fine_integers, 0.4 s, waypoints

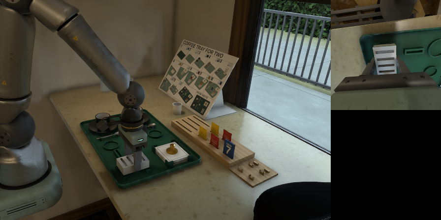R 340 -171 41, 0 0 -100, 2 100 0, 56. Base. Camera 39 -835 566, 48 77 -43, 86 -51 3
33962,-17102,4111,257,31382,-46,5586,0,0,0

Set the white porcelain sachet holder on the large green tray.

34137,-17111,3496,121,31489,49,4609,2,-22,0
